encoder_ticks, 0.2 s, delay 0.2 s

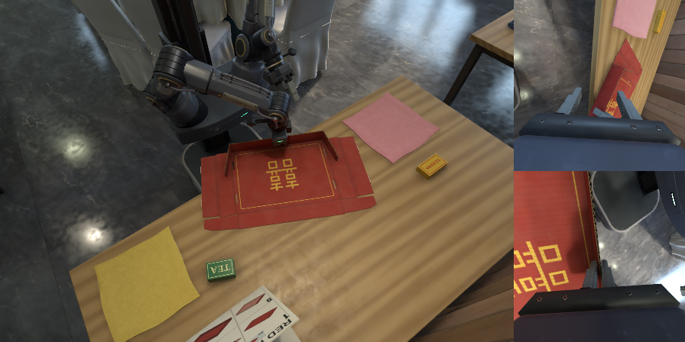R joints -22 49 13 81 -17 69 -19, 444 45 817, -19 10 -98, -86 47 21, 8. L joints -1 -7 25 143 -75 31 -7, 367 164 892, 67 1 -74, 74 1 67, 66. Torso joints 377. Base. Camera 1035 -358 1706, -49 25 -83, 56 83 -8
1796,2608,2194,2973,1855,2828,1835,8,2032,1969,2329,3678,1195,2399,1967,66,377,0,0,2048

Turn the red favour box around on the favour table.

1793,2641,2172,2914,1923,2809,1970,6,2032,1968,2329,3678,1196,2399,1966,66,377,0,0,2048
